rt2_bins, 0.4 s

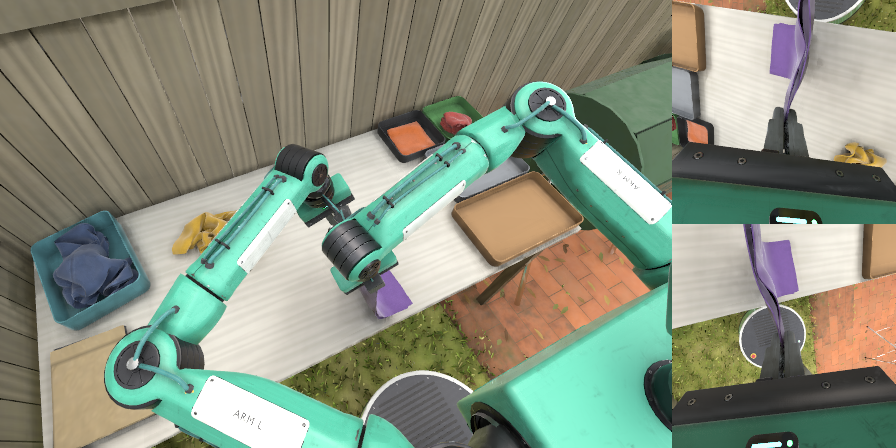R 409 145 393, 7 -32 -94, 0 -95 33, 3. L 558 150 395, -7 -32 -94, 0 95 -33, 3. Base. Camera 181 355 1067, 47 -25 -85, -44 -90 2

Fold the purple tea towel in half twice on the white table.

0 127 148 97 132 129 129 250 128 149 97 132 128 128 250 128 128 128
